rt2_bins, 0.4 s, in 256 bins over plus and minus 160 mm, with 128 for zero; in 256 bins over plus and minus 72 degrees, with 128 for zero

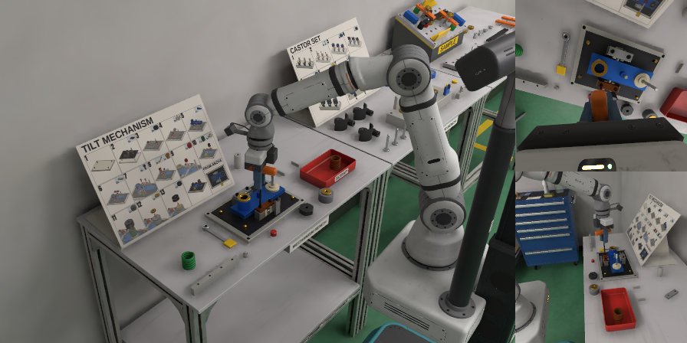R 489 233 140, 1 0 -100, 32 -95 0, 17. Camera -320 1263 1081, 51 -64 -57, -78 -62 0

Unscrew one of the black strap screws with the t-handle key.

0 128 128 134 128 128 89 255
